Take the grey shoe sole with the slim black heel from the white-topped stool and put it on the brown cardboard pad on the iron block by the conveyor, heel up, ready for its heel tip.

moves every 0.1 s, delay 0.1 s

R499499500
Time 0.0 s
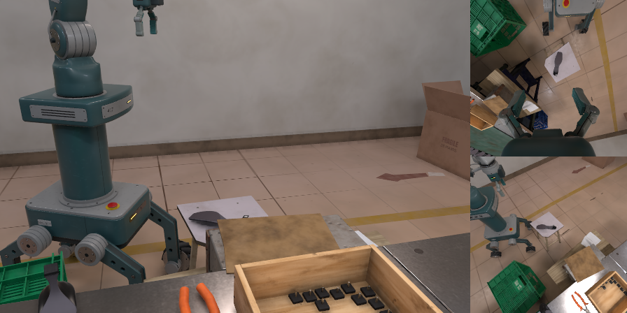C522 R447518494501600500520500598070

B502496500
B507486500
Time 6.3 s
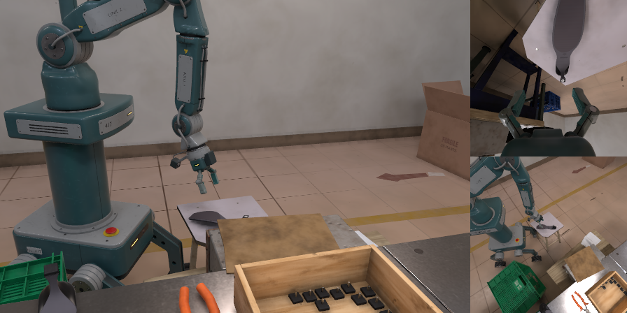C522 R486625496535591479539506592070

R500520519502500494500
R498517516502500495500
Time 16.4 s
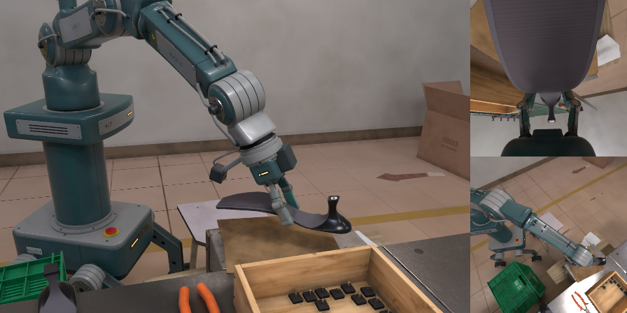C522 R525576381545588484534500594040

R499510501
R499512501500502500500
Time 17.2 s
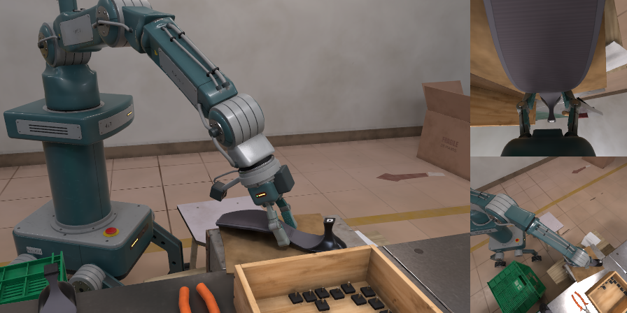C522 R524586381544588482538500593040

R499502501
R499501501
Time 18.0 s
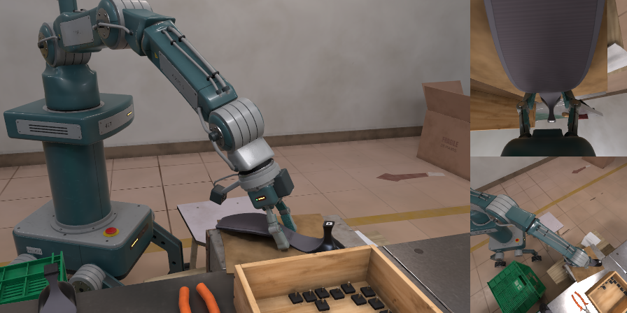C522 R524587381544588482537500593040

hold
hold
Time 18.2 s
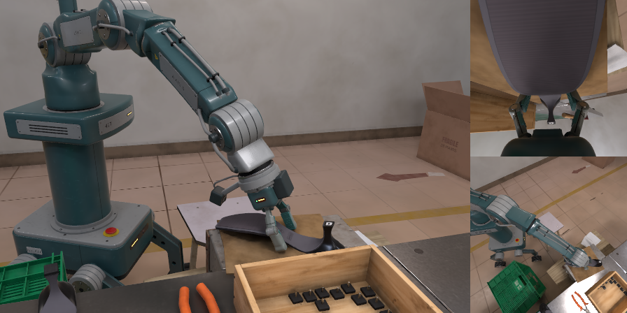C522 R524588381544588483537500593062

hold
R498494501
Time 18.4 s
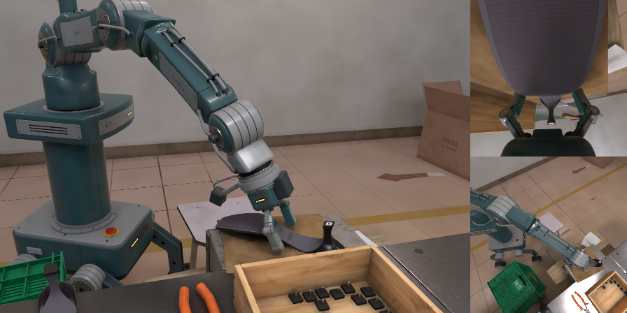C522 R524588381544588483537500593070

R497489502
R496483502
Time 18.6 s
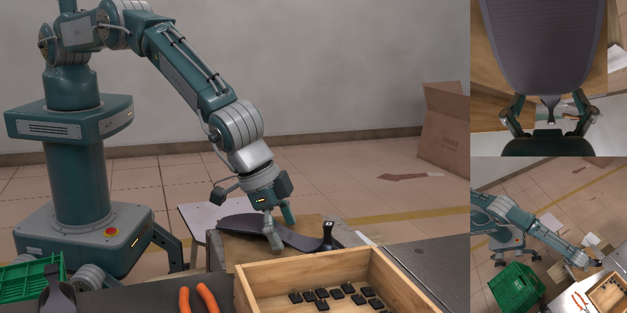C522 R524587381544588483537500593070

R495479504
R493476505
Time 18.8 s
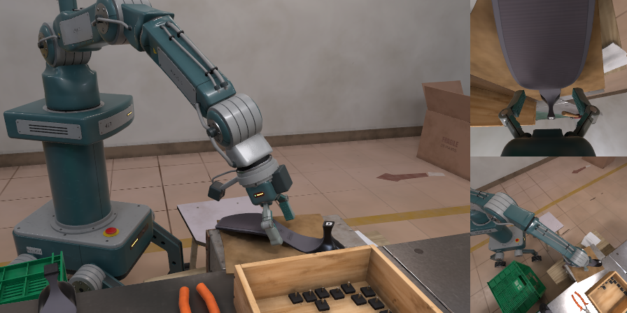C522 R523584382544588482537500593070

R491474507
R489471508
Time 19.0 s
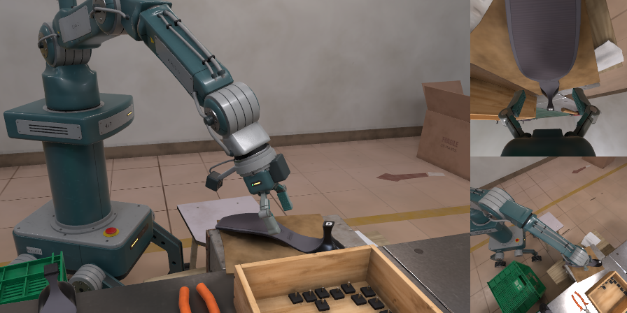C522 R522580382544588482537500593070

R487469509
R485469510
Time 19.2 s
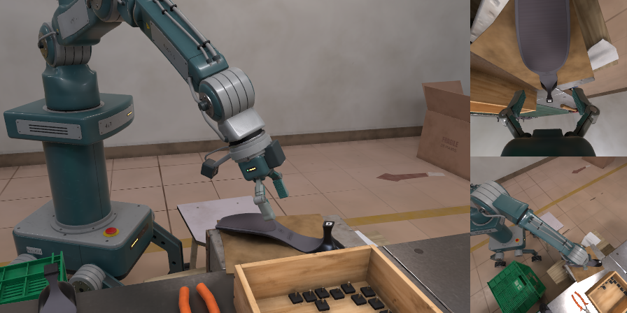C522 R520574384544588482538500593070

R483469512
R482470514
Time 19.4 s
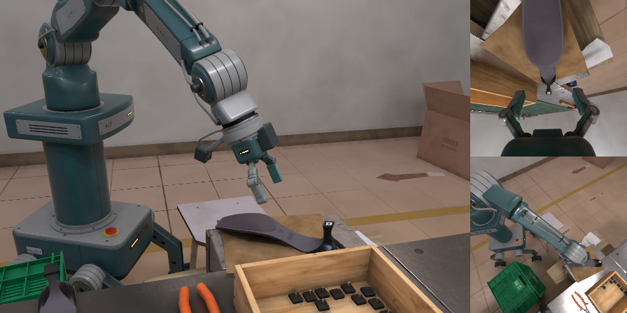C522 R516568386544588482538500593070

R482472515
R482475515
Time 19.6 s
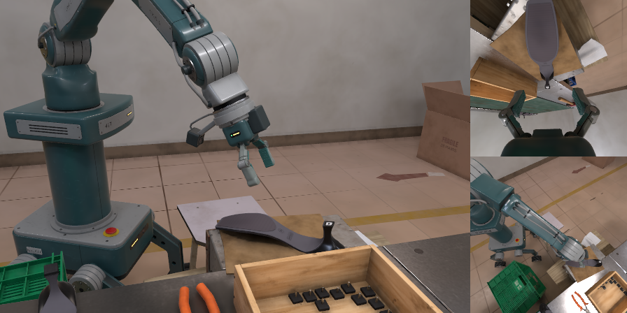C522 R513562389544588482537500593070

R482478514
R484481512
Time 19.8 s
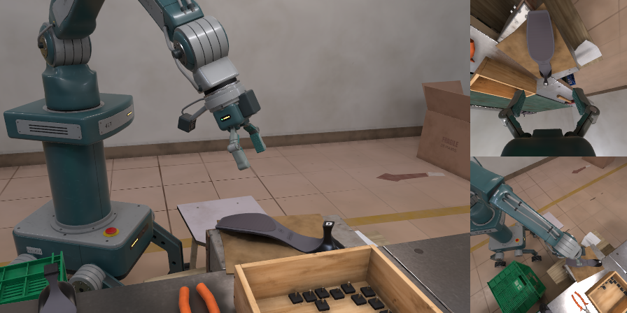C522 R509557392544588482537500593070

R487484510
R491489508
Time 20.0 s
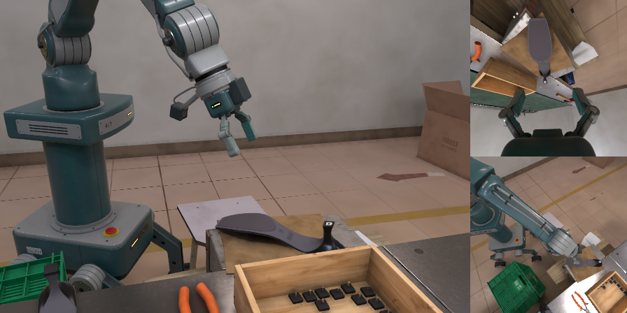C522 R506553394544588482538500593070

R495494504
hold
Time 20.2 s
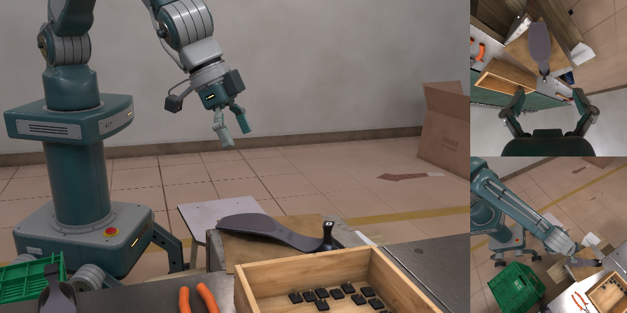C522 R504550396544588482537500593070

hold
hold
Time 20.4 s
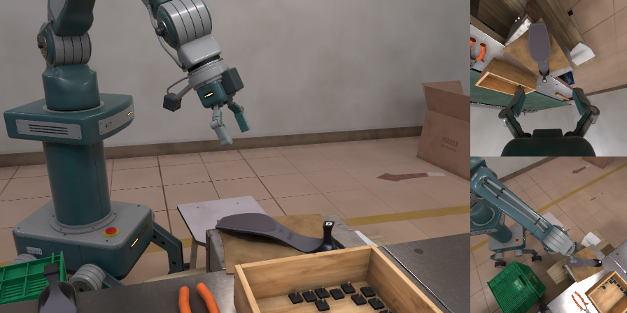C522 R503550396544588482537500593070

hold
hold
R500498502
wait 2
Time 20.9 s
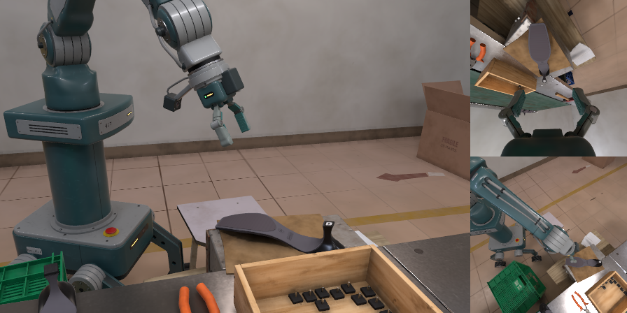C522 R503550396544588483537500593070

R499498501
hold
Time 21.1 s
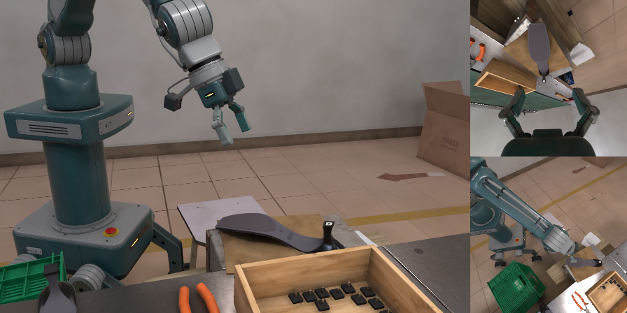C522 R503550396544588483537500593070

hold
hold
